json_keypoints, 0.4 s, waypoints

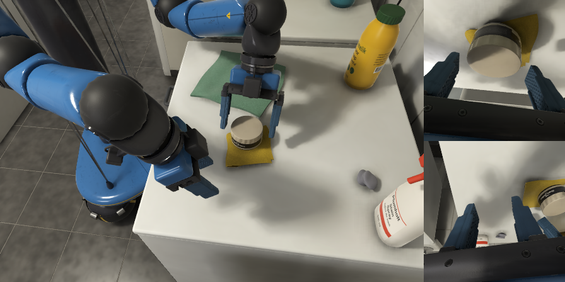R 691 13 105, 19 37 -91, -89 46 0, 48. L 627 170 56, 29 -38 -88, 79 61 0, 94. Camera 902 -106 554, -48 31 -82, 60 80 -5
{"right": {"points": [668.2, -31.2, 213.7, 721.7, -2.7, 104.6, 661.1, 29.1, 104.7]}, "left": {"points": [591.4, 215.6, 160.8, 672.1, 204.4, 55.8, 581.6, 135.1, 55.7]}}

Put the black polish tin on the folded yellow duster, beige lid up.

{"right": {"points": [668.2, -31.3, 213.8, 722.0, -2.8, 104.7, 660.9, 29.2, 104.8]}, "left": {"points": [616.9, 217.3, 181.0, 678.1, 191.3, 75.4, 622.3, 151.0, 75.4]}}
